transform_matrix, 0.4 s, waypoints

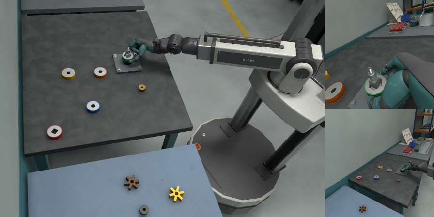R 557 -491 49, 77 -7 -63, -8 -100 0, 27, tips 15 13 122, 15 76 123, 7 33 70, -8 28 64, -17 31 56. Base. Camera 1112 387 1015, -43 -44 -78, -83 54 15
matrix: 0.632 -0.080 0.771 0.557 -0.047 -0.997 -0.065 -0.491 0.774 0.005 -0.634 0.049; gripper: 0.027; thumb: 0.015 0.013 0.122; index: 0.015 0.076 0.123; middle: 0.007 0.033 0.070; ring: -0.008 0.028 0.064; little: -0.017 0.031 0.056
base: 0.000 0.000 0.000

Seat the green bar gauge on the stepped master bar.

matrix: 0.634 -0.081 0.769 0.557 -0.048 -0.997 -0.065 -0.490 0.772 0.004 -0.636 0.044; thumb: 0.016 0.012 0.122; ring: -0.009 0.028 0.064; little: -0.016 0.031 0.057
